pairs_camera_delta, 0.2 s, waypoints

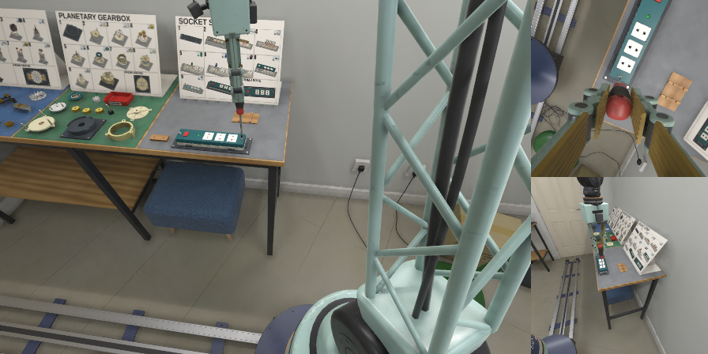R -81 -246 690, 0 64 77, -16 -76 63, 31. Base. Camera 591, 0 -64 -77

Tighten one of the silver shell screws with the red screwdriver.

position x=+0 y=+1 z=+2 rotation rx=+0.1 ry=+24.7 rz=+29.9 grip=-9 | base forward=+0 left=+1 turn_left=+0.0
